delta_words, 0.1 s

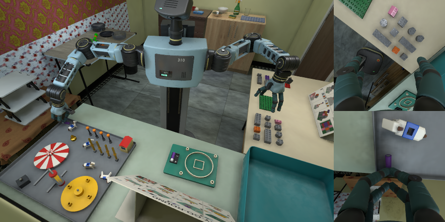R -617 750 721, -30 95 9, -27 0 -96, 0, tips 19 -5 131, 19 6 131, -19 5 131, -19 -6 131. L 535 597 708, -1 100 0, 29 0 -96, 112, tips 19 66 131, 19 -66 131, -19 -66 131, -19 66 131. Base. Camera 1575, 0 69 73, 100 -1 0

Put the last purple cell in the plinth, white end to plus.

R left 1 down 6 tipaway 0t500510495i500482491m500486492r500514493 L right 0t500500500r500500500 B500500500
